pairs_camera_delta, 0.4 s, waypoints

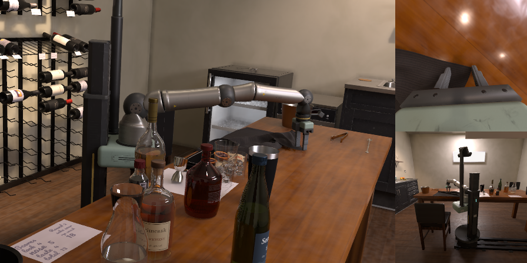R 473 65 2233, -1 96 26, 33 25 -91, 50. Base. Camera 1331, 8 -97 -24

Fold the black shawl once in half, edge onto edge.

position x=+0 y=+5 z=+1 rotation rx=+0.0 ry=-0.1 rz=+0.0 | base forward=+0 left=+0 turn_left=+0.0
